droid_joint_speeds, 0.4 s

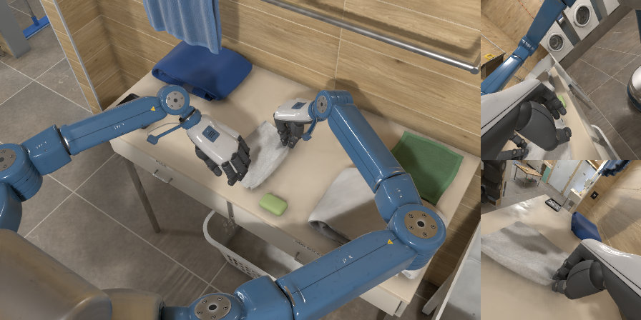R joints 62 74 -61 87 104 -56 -35, 748 -551 904, 4 3 -100, 78 63 5, 0, tips 22 54 178, 30 73 179, 5 70 178, -18 70 172, -39 72 155. L joints 91 -4 -90 69 -52 68 108, 600 -325 977, 1 -13 -99, 72 69 -9, 32, tips 21 -40 176, 30 -93 178, 6 -93 178, -18 -94 172, -39 -96 155. Torso joints 309. Camera -199 -312 2051, 62 -5 -79, -16 -98 -7

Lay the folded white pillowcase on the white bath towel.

[0.00, 0.01, 0.00, 0.01, -0.02, 0.01, 0.04, 1.00, 0.000, 0.000, 0.000, 0.000, 0.000, 0.000, 0.000, 0.000, 0.000, 0.000, 0.000, 0.000, 0.000, 0.000, 0.000, 0.01, 0.03, 0.00, 0.03, 0.00, -0.01, 0.03, 0.76, 0.000, 0.000, 0.000, 0.000, 0.000, 0.000, 0.000, 0.000, 0.000, 0.000, 0.000, 0.000, 0.000, 0.000, 0.000, 0.000]
